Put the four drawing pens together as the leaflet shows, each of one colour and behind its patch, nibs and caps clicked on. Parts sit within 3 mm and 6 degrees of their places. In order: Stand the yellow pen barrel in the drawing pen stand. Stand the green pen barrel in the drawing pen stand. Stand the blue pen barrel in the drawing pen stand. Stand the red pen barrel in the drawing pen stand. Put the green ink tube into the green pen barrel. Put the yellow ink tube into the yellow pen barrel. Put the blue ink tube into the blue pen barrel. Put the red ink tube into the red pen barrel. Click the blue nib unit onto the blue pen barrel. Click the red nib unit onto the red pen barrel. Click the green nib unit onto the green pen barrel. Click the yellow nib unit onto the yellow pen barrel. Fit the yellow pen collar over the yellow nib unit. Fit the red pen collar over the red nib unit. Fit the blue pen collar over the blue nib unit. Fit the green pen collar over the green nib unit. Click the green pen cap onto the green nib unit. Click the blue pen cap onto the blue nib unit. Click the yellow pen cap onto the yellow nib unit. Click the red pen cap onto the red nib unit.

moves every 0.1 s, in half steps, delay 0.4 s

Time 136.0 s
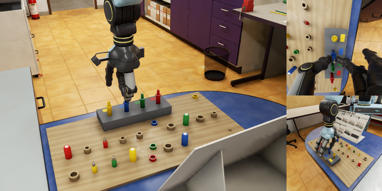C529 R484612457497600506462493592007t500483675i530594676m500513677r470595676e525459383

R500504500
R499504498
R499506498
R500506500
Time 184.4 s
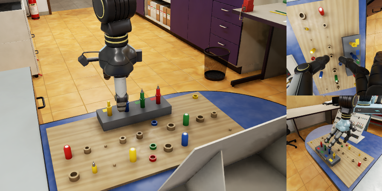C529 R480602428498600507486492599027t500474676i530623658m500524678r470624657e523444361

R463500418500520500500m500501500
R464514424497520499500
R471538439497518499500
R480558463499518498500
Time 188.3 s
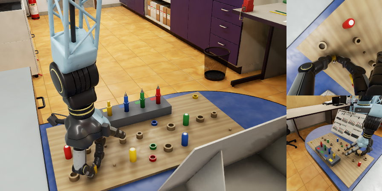C529 R463632394502600505536494593011t500481676i530624657m500515679r470625657e495462345

Rt500515494i500492506r500492506
Ri500492506r500492506
Ri500492506r500492506
Ri500492505r500492505
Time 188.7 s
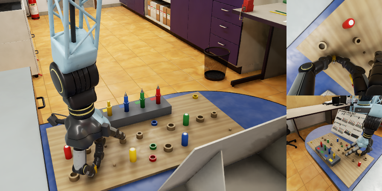C529 R463632394502600505536494593007t500483675i530619662m500513678r470620661e495462345

Ri500493505r500494504
R501500502
R500490500i500496502r500495503
R500478500i500502499r500497502
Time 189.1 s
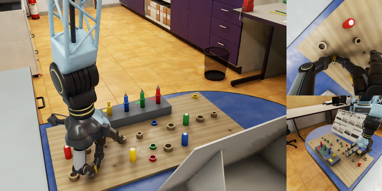C529 R463632394502600505536494593007t500483675i530610668m500513678r470611668e495462345

R499460498i500502498r500497501
R502446499i500499500
R502430499
R503416501500498500500i500495503r500496502
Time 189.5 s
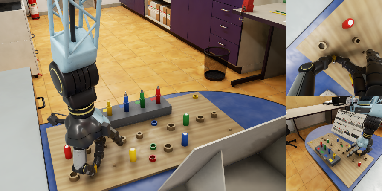C529 R463631394503600505536494593007t500483675i530603673m500513678r470604672e495462345

R501408502500488500500i500495503r500494503
R503408507500478500500
R505424529500472500500
R506446555499470498500r500497501
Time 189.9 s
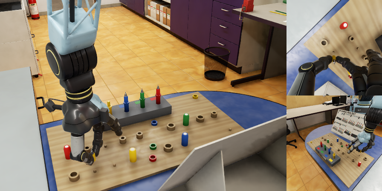C529 R464619394502600506535494593007t500483675i530603672m500513678r470602673e500455340

R507472579499470498500
R506490590499470498500
R507500594500470500500
R508502591500470500500
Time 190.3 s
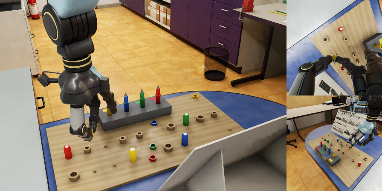C529 R465602398501600506521494598007t500483675i530599675m500513678r470597676e510444337

R511500592500470500500
R512498594500470500500
R510498595501470502500
R507498594501470502500
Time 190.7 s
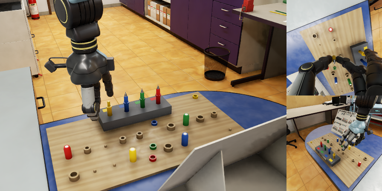C529 R466600416500600506499494600007t500483675i530599675m500513678r470594676e513445348

R506500588501470502500
R508502581500472500500
R507512561500482500500
R506520539
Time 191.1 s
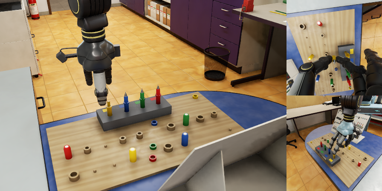C529 R468600435499600506477494597007t500483675i530599675m500513678r470594676e517449362

R501524517501500502500
R498520505
hold
R499504498
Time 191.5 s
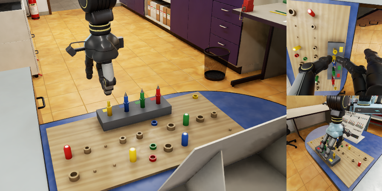C529 R469601449498600505462495592007t500483675i530599675m500513678r470594676e520455374

hold
hold
hold
hold
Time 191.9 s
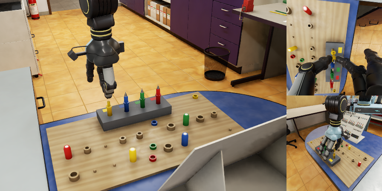C529 R469605451498600505462494592007t500483675i530599675m500513678r470594676e519458376

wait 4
R502502499
R502508499501500497500
R501512497503500496500
R499512498
R500512500502500499500
R501512502
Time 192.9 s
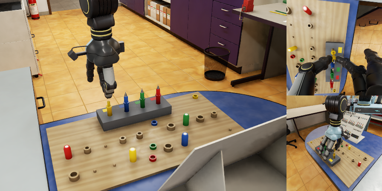C529 R469605451498600506462494592007t500483675i530599675m500513678r470594676e519458376

R500512500
R500508500
R503506501
R503506501
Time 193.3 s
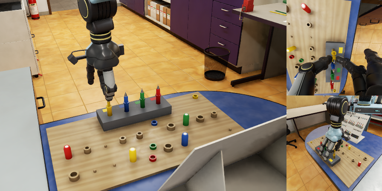C529 R469607451499600507462493592007t500483675i530599675m500513678r470594676e517459376

R502506499
R501504497
R499504498
R500506500
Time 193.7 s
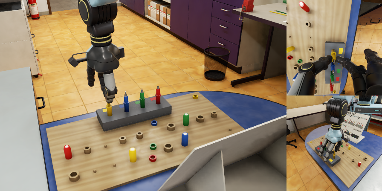C529 R469609451499600507462493592007t500483675i530599675m500513678r470594676e517460376

R500506500
R500506500
R500506500
R500508500
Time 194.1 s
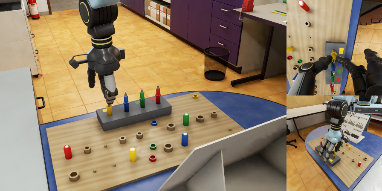C529 R470610451500600507462493592007t500483675i530599675m500513678r470594676e516461377

R500510500
R500508500
R500506500
R500506500
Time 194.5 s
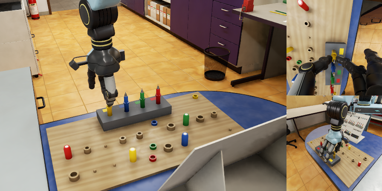C529 R469611451500600507462493592007t500483675i530599675m500513678r470594676e516461377

R500506500
hold
hold
hold
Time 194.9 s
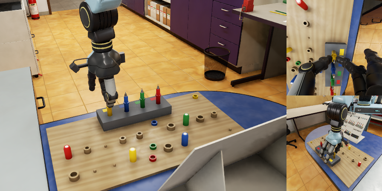C529 R469613451499600507462493592007t500483675i530599675m500513678r470594676e515462378

R500502500
hold
R500504500
hold
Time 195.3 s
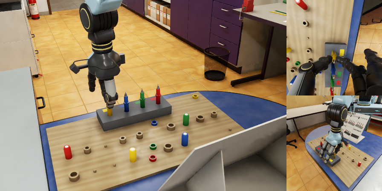C529 R469614451499600507462493592007t500483675i530599675m500513678r470594676e515463378

R502504499
R502506499
hold
R500506500
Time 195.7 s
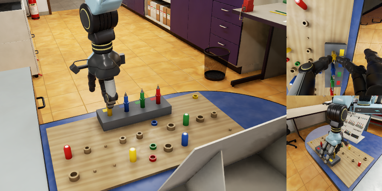C529 R469614451499600507462493592007t500483675i530599675m500513678r470594676e515463378

R499508498
hold
R502508499
hold
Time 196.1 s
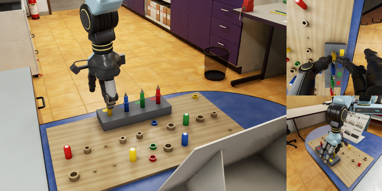C529 R469615451499600507462493592007t500483675i530599675m500513678r470594676e515463378

R502510499
R502512499
R502514499
hold
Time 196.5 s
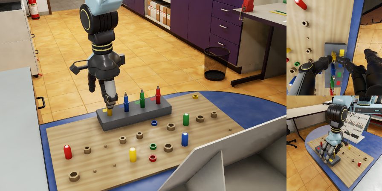C529 R469615451499600507462493592007t500483675i530599675m500514677r470594676e515463378

hold
R502508499
R502502499
R500500500
R500496500
R499496498
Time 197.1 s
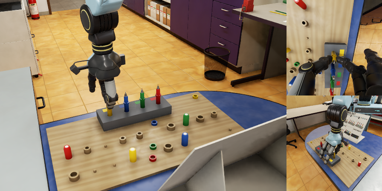C529 R469615451499600507462493592007t500484675i530599675m500514677r470594676e515464378

R501496497
hold
R500498500
hold
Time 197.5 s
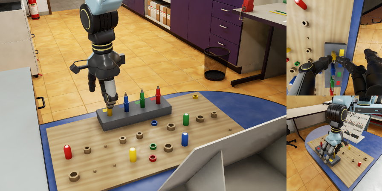C529 R469614451499600507462493592007t500483675i530599675m500513678r470594676e515463378

hold
hold
hold
hold
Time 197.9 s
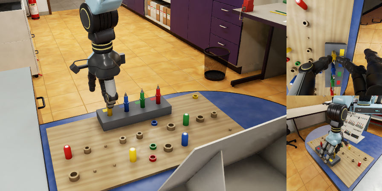C529 R469614451499600507462493592007t500483675i530599675m500513678r470594676e515463378

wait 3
R500502500
R500504500
R500504500
hold
hold
Rt500511496m500483493
Rt500504499m500494498
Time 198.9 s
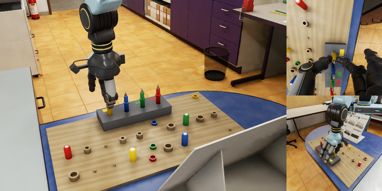C529 R469614451499600507462493592007t500483675i530599675m500513678r470594676e515463378

Rt500499500m500501500
hold
Rt500499500
Rt500499500m500500499
Rt500497500m500502500
Rt500492500i500508495m500508500r500510495
Rt500492500i500514491m500508500r500517491
Rt500496500i500519487m500505500r500517490
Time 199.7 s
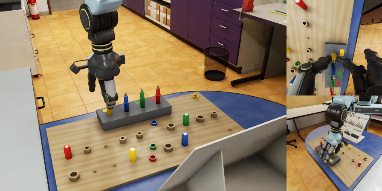C529 R469614451499600507462493592011t500481676i530599675m500516678r470594676e515463378

Ri500515489r500516489
Ri500512491r500514490
Ri500507494r500510492
Rr500506495
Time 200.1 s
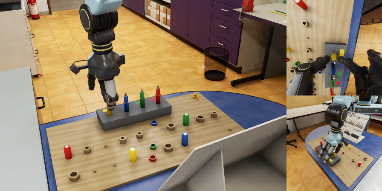C529 R469615451499600507462493592023t500476676i530606671m500522678r470603672e515463378

Ri500501499
Ri500503497
Ri500503497r500505496
Ri500505496
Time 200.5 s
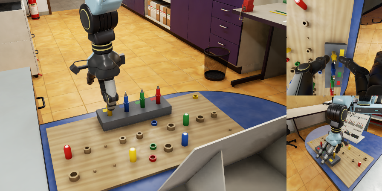C529 R469614451499600507462493592026t500474676i530623659m500523678r470622660e515463378

R500494500t500498500i500503497m500502500r500503497
R500480500i500505496
R501464502498500501500t500497500i500504496m500504500
R499450503495500503500t500494500m500506500
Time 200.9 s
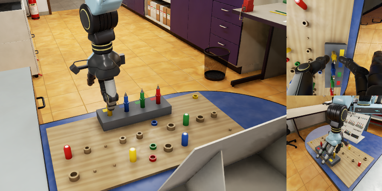C529 R469614451499600507462493592026t500474676i530620661m500523678r470623658e515463378

R503446507492500502500t500497500i500504496m500503500
R510448511493500499500t500495500i500505496m500505500
R511460510495500498500t500493500m500507500
R507478505t500491500i500502498m500509500
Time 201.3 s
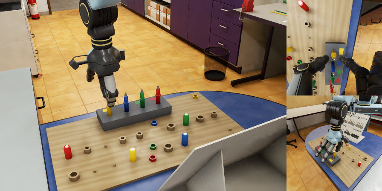C529 R469611451499600507462494592030t500473676i530622660m500525678r470625657e516461377

hold
hold
hold
hold
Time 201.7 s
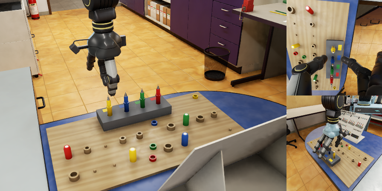C529 R471601452499600502462497593042t500467676i530625657m500532678r470625657e521457377

Rt500492502m500508502
Rt500475505m500524504
Rt500458503m500536503
Rt500456498m500542498
Rm500530496
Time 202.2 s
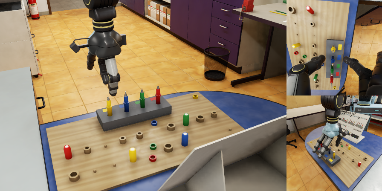C529 R471600452499600502462498593055t500460676i530625657m500538678r470625657e521457377

hold
Rt500493497m500505498
hold
R503500501t500500499m500499500
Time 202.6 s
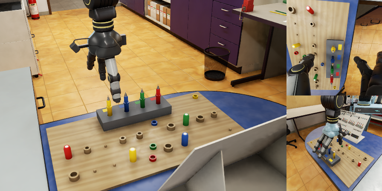C529 R471600452499600502462498593129t500423681i530625657m500575682r470625657e521457377

R511500504t500503501i500499501m500494502r500499501
R522502509t500500499i500500499m500499500r500500501
R536500516t500503499i500500499m500497499
R548498521t500501500i500501500m500499500r500499501
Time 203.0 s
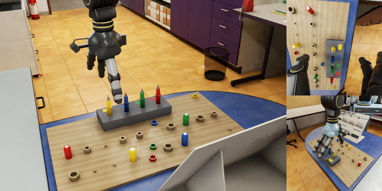C529 R471600452499600502462498593152t500409676i530625657m500590678r470625657e521457377

R562496528t500507502i500498502m500489503r500497503
R574498534497500499500t500502500i500501500m500499500r500501499
R579500535t500505499m500497498
R581502535t500506499i500501499m500497498
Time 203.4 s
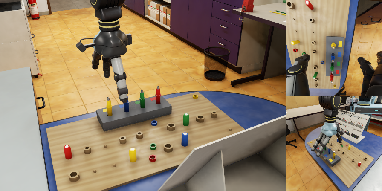C529 R476600455499600502462498593151t500411676i530624657m500586679r470625657e523456379

R582502532t500509499m500493499
R583502534t500509500m500491500
R580502537t500508500m500490500
R578500538t500507500m500489500
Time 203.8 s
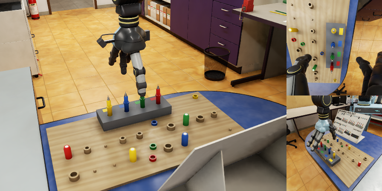C529 R491600461499600501462499593141t500416676i530625656m500581679r470624657e530455383

R576500539t500506500m500489500
R577502541t500506500m500489500
R576508543t500507500m500489500
R575512542t500508500m500490500
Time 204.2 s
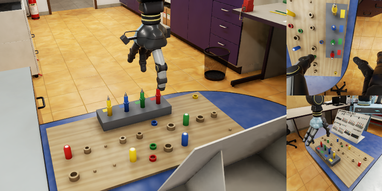C529 R507601468499600501462499593120t500427676i530625657m500570678r470625657e539454388

R573518542t500508500m500489500
R573520542t500509500m500495500
R575520542t500509499m500495499
R576522539t500509499m500494494
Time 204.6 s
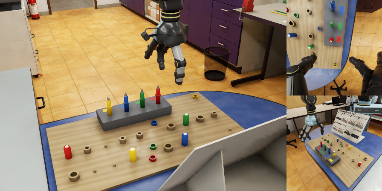C529 R521601476499600501462499593102t500432677i530625657m500558678r470625657e546454393

R570534535t500509500m500491490
R558546532t500509497m500490486
R534564519499500498500t500510492m500491488
R514574507t500511486m500491492
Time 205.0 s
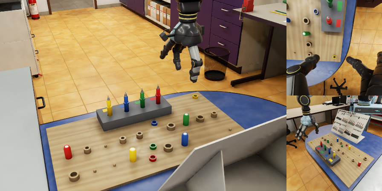C529 R536605484499600500462499593083t500442676i530625657m500549678r470625657e554458400

R502570499t500511485m500497497
R501556497t500510489m500497499
R501538497t500507494m500495499
R499526498t500505498
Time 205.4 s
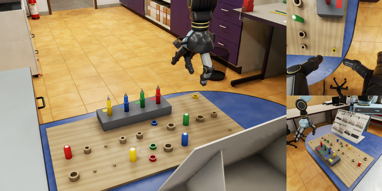C529 R548614491500600500462500593059t500453673i530625657m500535663r470625657e559465407

Rt500504500m500497500
Rt500495505i500499501m500497499r500499501
Rt500494502i500500501m500499500r500499500
Rt500498500
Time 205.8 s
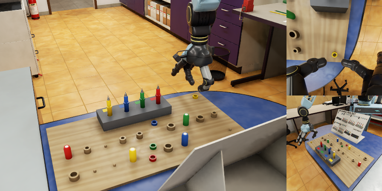C529 R548627490500600500462500593038t500468657i530625657m500529660r470625657e558473412

Rt500502499r500501499
Rt500502499
Rt500502499
Rt500505500
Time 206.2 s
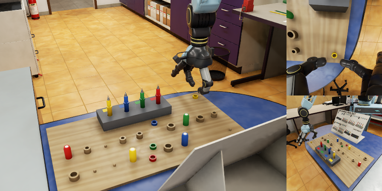C529 R548628490500600500462500593038t500465659i530625657m500526659r470623658e558473413

Rt500505499i500500499m500496499r500498502
Rt500501500i500501499m500500501r500499501
Rt500501500i500503497m500502501
R500504500t500501500i500504497m500502501
R500510500i500504496
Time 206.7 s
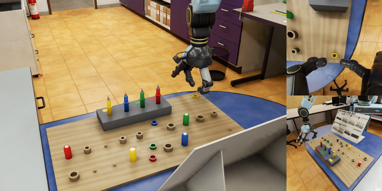C529 R548628490500600500462500593035t500468658i530623658m500526660r470625656e558473413

R498518501i500502498
R499526503t500501500
R501528502
R500526500
